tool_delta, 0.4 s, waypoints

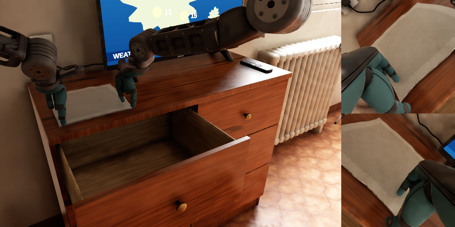R -140 386 799, 3 100 -3, -66 4 75, 28, tips 15 17 124, 15 76 125, 6 44 75, -10 40 66. L -314 386 695, 2 100 -5, 33 -6 -94, 28, tips 15 -17 125, 15 -76 125, 6 -44 75, -10 -40 66. Base. Camera 1278, 0 48 88, 100 0 0

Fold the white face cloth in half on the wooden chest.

R500500517500500500499t500500500i500500500m500500500r500500500 L500500515500500500500t500500500i500500500m500500500r500500500 B500500500
